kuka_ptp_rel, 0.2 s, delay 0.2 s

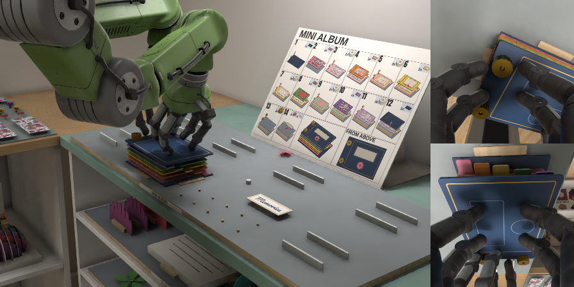R joints -28 -20 48 76 161 115 -6, 400 62 883, 1 37 -93, -100 2 0, 36, tips 19 -26 147, 18 26 147, -18 26 147, -18 -26 147. L joints -4 -37 86 45 43 -121 156, 419 166 879, -7 -3 -100, 36 -93 0, 30, tips 19 23 147, 18 -23 147, -18 -23 147, -18 24 146. Torso joints 779. Base. Camera -225 -936 1277, 55 77 -32, 81 -58 1

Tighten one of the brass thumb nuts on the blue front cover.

R: GRIP(38.3)
L: GRIP(26.4)
L: SET_thumb({thumb_x 0.0, thumb_y -2.8, thumb_z -0.1})
L: SET_index({index_x 0.0, index_y 4.5, index_z 0.0})
L: SET_middle({middle_x 0.0, middle_y 2.9, middle_z 0.0})
L: SET_ring({ring_x 0.0, ring_y -3.1, ring_z 0.0})
